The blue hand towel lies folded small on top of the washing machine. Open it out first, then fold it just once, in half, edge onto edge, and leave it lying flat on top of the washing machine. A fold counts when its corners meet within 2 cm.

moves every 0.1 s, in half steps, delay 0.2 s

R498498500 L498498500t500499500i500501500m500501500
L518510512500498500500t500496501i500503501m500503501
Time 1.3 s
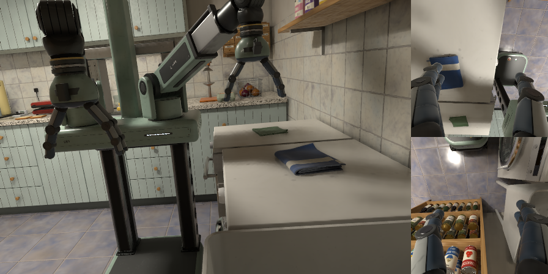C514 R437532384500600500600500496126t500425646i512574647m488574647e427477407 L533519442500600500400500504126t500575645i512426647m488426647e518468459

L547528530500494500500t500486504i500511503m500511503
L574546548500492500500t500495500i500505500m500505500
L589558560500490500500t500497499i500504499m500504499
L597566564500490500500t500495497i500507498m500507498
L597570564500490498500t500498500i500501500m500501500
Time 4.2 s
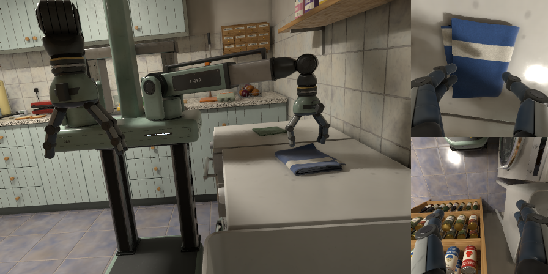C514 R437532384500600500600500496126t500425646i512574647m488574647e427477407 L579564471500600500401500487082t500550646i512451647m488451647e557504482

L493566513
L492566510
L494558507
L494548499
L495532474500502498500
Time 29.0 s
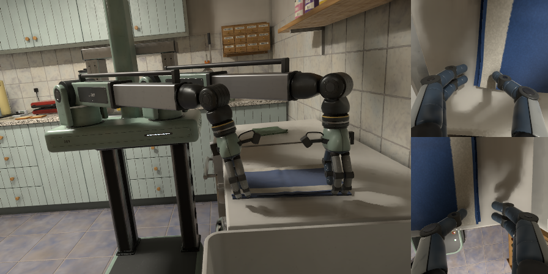C514 R517577417521597488489490401045t500468645i512530647m488530647e485516441 L576577413499600496506504600045t500532646i512470647m488470647e558515432

R499502512t500504500i500495500m500495500 L499500512t500495500i500505500m500505500
R501500516t500505500i500494500m500494500 L499500516t500495500i500505500m500505500
R500500518t500509501i500489500m500489500 L498500518t500490500i500510500m500510500
R500498520t500511501i500488500m500488500 L500500520t500488500i500512500m500512500
R500498520t500501500i500498499m500498499 L500500520t500498499i500503499m500503499
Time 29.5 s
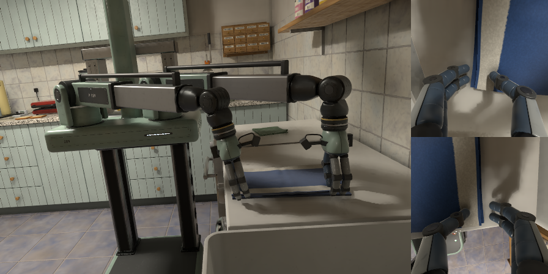C514 R518578419521597488489490401032t500475645i512524647m488524647e485517442 L576578415499600496506504600033t500525645i512475647m488475647e558516434

R500498520t500506498i500494498m500494498 L500500518t500493498i500506498m500506498
R500500518t500505500i500495500m500495500 L499500516t500489496i500509497m500509497
Rt500503501i500496501m500496501 L499498512t500488496i500511497m500511497
R500494508t500502501i500497501m500497501 L498494508
R499478506t500504501i500495500m500495500 L499478506t500494498m500506498
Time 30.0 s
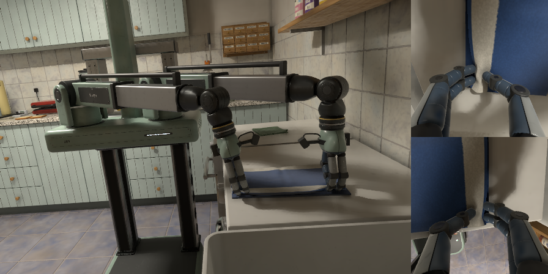C514 R518578423521597488489490401011t500486645i512514646m488514646e485517445 L576579418499600496507504600007t500511643i512487645m488487645e558516437

R500458508i500495500m500494500 L498458508i500504499
R499440516t500505500i500495500m500494500 L499440516
R499434522t500506500i500495500m500494500 L499432524t500495498i500504499m500505499
R500448520t500506500i500494500m500494500 L500446520
Rt500506500i500494500m500493500 Lt500494498i500505499
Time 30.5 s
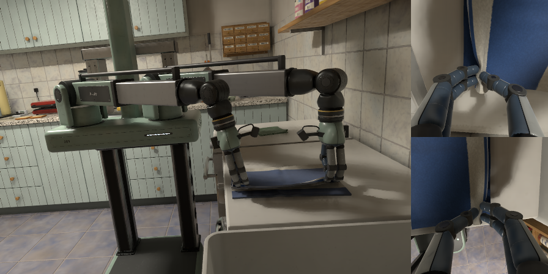C514 R518572425521597488489490401000t500491646i512508647m488508647e485514447 L576573420499600496506504600001t500508642i512491644m488490644e557513439

Rt500506499i500494500m500493499 Lm500505498
Rt500508496i500495498m500492496 Lm500506498
R498496500t500514494i500491496m500487494 Lt500493497i500505498
Rt500517491i500489494m500484492
hold
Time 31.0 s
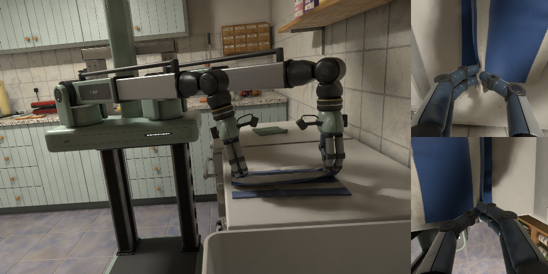C514 R518567427521597488489490401000t500494647i512502647m488507649e485508449 L576568422499600496506504600000t500508643i512491645m488491645e557507441

Li500506498
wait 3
Lm500507498
hold
hold
Lt500492497
hold
hold
Li500506498m500507497
hold
R499482514503500505500 L499482514
R503460535506500511500 L500458537502500498500t500492497
R505438562510500519500 L503434562504500499500
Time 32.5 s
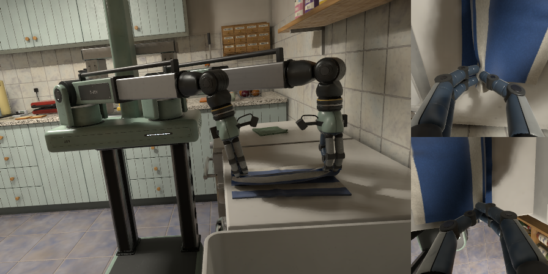C514 R518567427521597488489490401000t500496646i512501646m488506649e485508449 L576568422499600496506504600000t500508643i512492645m488491646e557507441

R507424583516500522500 L505420583506500499500i500507498
R507420600518500520500 L507418602t500491496i500507497m500508497
R508424616523498519500 L508424618
R509438631526498512500 L508438635504500501500i500507497
R508456643532498505500 L510456647
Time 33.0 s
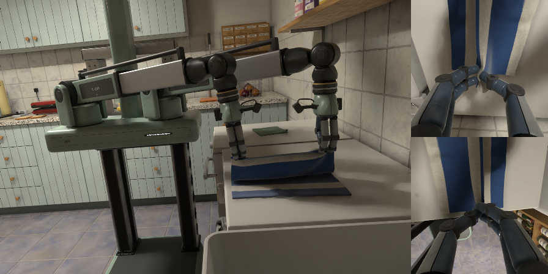C514 R519557439511599495490496401000t500497646i512501646m488506649e492498455 L577557434500600498507502600000t500508644i512492645m488491646e557498450

R508482647538500496500 L509480651
R506506644546500487500 L509504651
R507528639551500482500 L508526645
R505546630555498481500 L508544635
R505562620555498481500 L506560624
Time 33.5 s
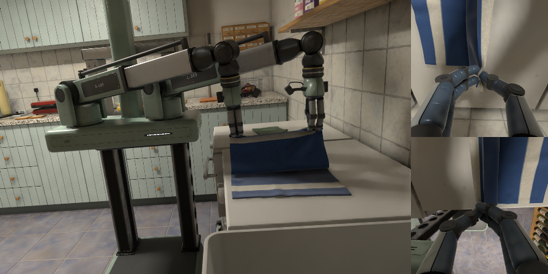C514 R522549467508598516491517402000t500497646i512501646m488506648e494493468 L579549462500600499507501600000t500508644i512492645m488491646e558492474

R506576608553500481500 L507574612
R505584593548500484500 L504580599
R503588580544500485500 L504582585
R502582568539500488500 L503578572
R501574555535500489500t500497500i500502500m500504500 L502570560
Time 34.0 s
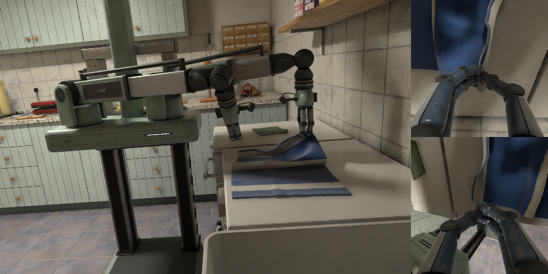C514 R523561491519585549496551414000t500498645i512502647m488500646e489509473 L581561487499600500507500600000t500508644i512492645m488491646e558502495

R501550541526500491500t500495500i500504500m500505500 L500550547t500493497i500505498m500506497
R498518528518500494500t500493500i500505500m500507500 L499526535t500498499i500502499m500503499
R498486518511500494500t500489501i500511500m500512501 L500504527t500514502i500487501m500488501
R497468514t500481501i500518500m500518501 L499488522t500522502i500479501m500480501
R497454505505500497500t500479500i500522500m500522500 L499472514t500524501i500478501m500478500
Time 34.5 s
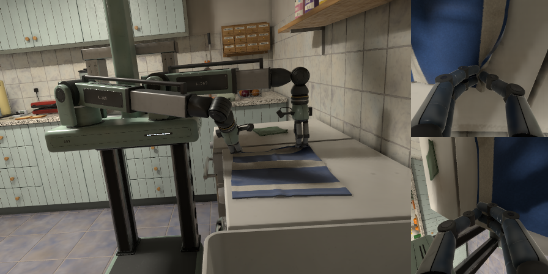C514 R524574502524571566500568427000t500494645i512504646m488504646e487527474 L582574498499600500507500600000t500508644i512492645m488491646e558513505

R496444499t500484500m500517500 L499454504t500513500i500487500m500487500
R497448493 L498454498t500504500i500495500m500495500
R497464493 L497466495
Lt500499500m500501500
hold
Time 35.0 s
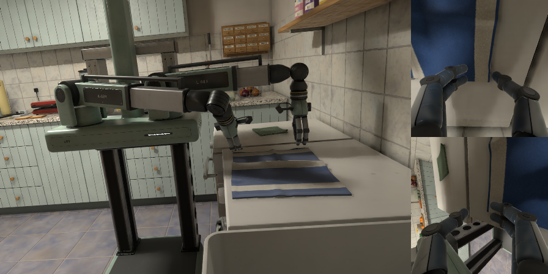C514 R524566504526568568502570429040t500471646i512528647m488528647e486522474 L582569501500600500507500600044t500531645i512470646m488470647e558509507

Li500501500
hold
hold
R496492481496502501500 L496486479
R496482452485502501500i500501500 L495470448i500499500m500499500
R493474417475504501500 L492458412
